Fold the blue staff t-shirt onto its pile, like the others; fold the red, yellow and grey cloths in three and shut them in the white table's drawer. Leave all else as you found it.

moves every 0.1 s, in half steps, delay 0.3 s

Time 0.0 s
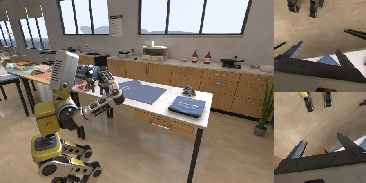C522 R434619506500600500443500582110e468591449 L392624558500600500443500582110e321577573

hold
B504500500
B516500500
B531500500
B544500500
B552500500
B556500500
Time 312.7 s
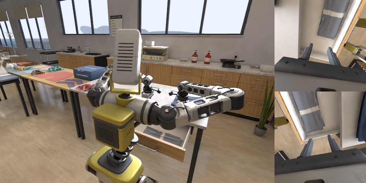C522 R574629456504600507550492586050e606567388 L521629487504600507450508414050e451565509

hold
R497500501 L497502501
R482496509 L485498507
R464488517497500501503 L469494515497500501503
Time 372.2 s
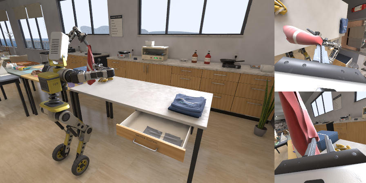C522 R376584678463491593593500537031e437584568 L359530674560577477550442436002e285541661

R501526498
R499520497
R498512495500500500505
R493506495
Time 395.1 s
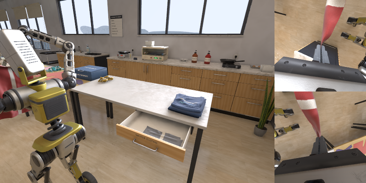C522 R288547521472595512417469546002e360526545 L259547468474595517584531455002e264533398

B436500500
B434500500
B432500500
B432500500
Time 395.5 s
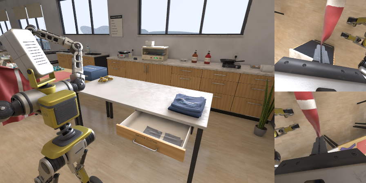C522 R310547508471595512417469546002e381526533 L282547455474595517584531455002e286533386

B432500500
B434500500
B437500500
B440500500
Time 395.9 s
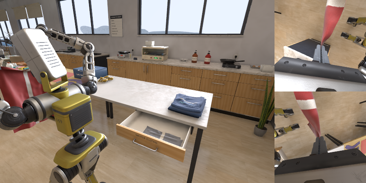C522 R337547493471595512417469546002e407526518 L308547440474595518584531455002e312533371

B445500500
B450500501
B457500501
B464500500
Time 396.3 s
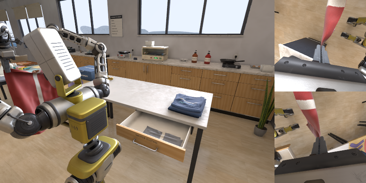C522 R361547479471595512417469546002e432526504 L333547426474595518584531455002e337533357

B471500500
B479500500
B487500500
B495500499
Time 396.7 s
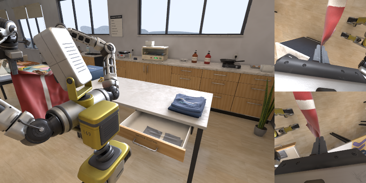C522 R377547470471595512417469546002e450526494 L349547417474595518584531455002e354533347

B499500496
B499500490
B497500483
B494500476
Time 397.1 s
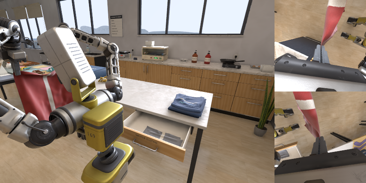C522 R382547468471595512417469546002e455526491 L353547415474595518584531455002e360533344

B493500469
R502500501 L502500501 B492501463
B491501458
B489500452
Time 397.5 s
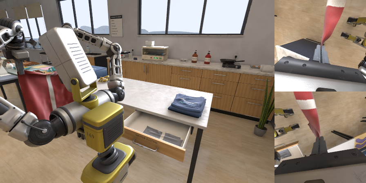C522 R387547471472595513420469551002e461526490 L355547419476595519581531450002e358533348

L502498501 B488500446
B488501441
B487501437
B486501433
